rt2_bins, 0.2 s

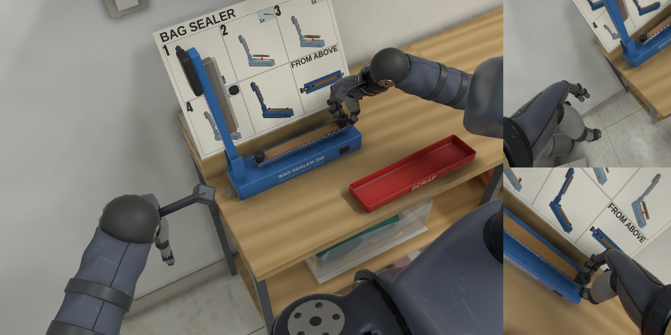R 579 -128 90, 0 1 -100, 99 11 0, 28, tips 15 25 124, 24 69 126, 6 68 125, -10 40 65, -21 39 59. L 395 358 185, 0 0 -100, -100 0 0, 70, tips 15 -4 125, 24 -89 126, 6 -89 125, -10 -40 66, -22 -39 60. Base. Camera -74 310 810, 64 -19 -74, -41 -90 -12

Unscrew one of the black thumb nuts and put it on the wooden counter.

0 128 129 129 128 129 58 200 128 131 128 128 125 128 128 125 128 128 128 129 128 128 128 128 128 128 128 128 128 68 128 128 128 128 128 128 128 128 128 128 128 128 128 128 128 128 128 128
